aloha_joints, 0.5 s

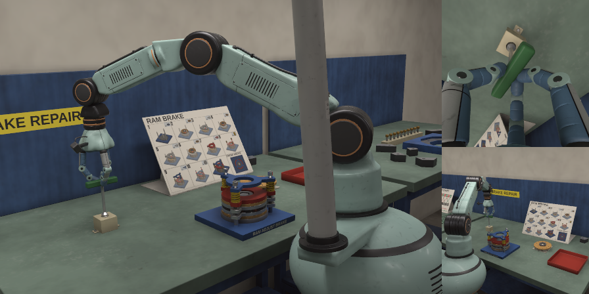R joints -22 50 56 -3 69 30, 605 243 145, 0 -1 -100, 99 -12 0, 10, tips 0 -21 145, 6 6 142, -6 6 142. Torso joints 307. Base. Camera -452 895 491, 66 -72 -21, -74 -67 -3
[-0.384, 0.874, 0.982, -0.049, 1.197, 0.525, 0.07, 0.000, -0.021, 0.145, 0.006, 0.006, 0.142, -0.006, 0.006, 0.142, 0.307, 0.000, 0.000, 0.000]

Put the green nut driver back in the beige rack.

[-0.387, 0.889, 1.003, -0.057, 1.159, 0.533, 0.00, 0.000, -0.010, 0.140, 0.003, 0.001, 0.139, -0.003, 0.001, 0.139, 0.307, 0.000, 0.000, 0.000]
